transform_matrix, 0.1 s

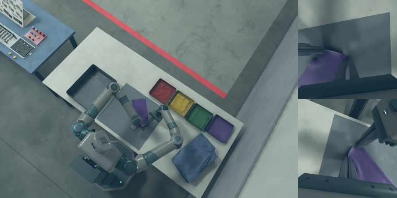R 519 -105 823, -53 25 -81, 6 96 26, 2. L 430 -44 813, 4 0 -100, -100 2 -4, 12. Base. Camera 30 -341 2976, 30 16 -94, 58 -81 5
right matrix: -0.843 0.056 -0.534 0.519 -0.092 0.964 0.248 -0.105 0.529 0.258 -0.808 0.823; gripper: 0.002
left matrix: -0.016 -0.999 0.039 0.430 -1.000 0.016 -0.005 -0.044 0.004 -0.039 -0.999 0.813; gripper: 0.012
base: 0.000 0.000 0.000

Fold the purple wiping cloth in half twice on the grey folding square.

right matrix: -0.843 0.056 -0.535 0.520 -0.092 0.964 0.248 -0.105 0.530 0.258 -0.808 0.822; gripper: 0.000
left matrix: -0.016 -0.999 0.038 0.431 -1.000 0.016 -0.004 -0.044 0.003 -0.038 -0.999 0.810; gripper: 0.009
